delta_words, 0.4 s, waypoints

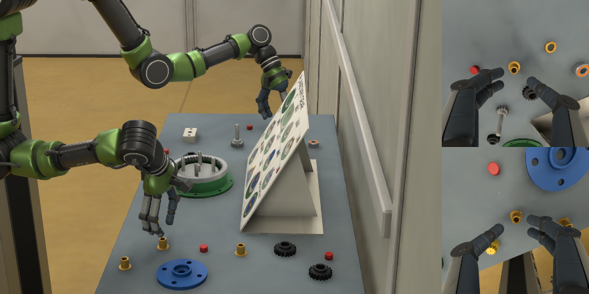R -145 793 1415, 0 100 0, -49 0 -87, 36, tips 0 -27 146, 12 26 146, -12 26 146. L 146 786 2065, 0 100 0, 72 0 -70, 36, tips 0 27 146, 12 -26 147, -12 -26 147. Base. Camera 852, -1 39 92, 100 2 0

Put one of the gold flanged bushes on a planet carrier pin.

R left 1 down 35 away 2 tipaway 0 close 1t500500500i500500500m500499500 L down 6 tipaway 0 open 1t500500500i500500500m500501500 B500500500
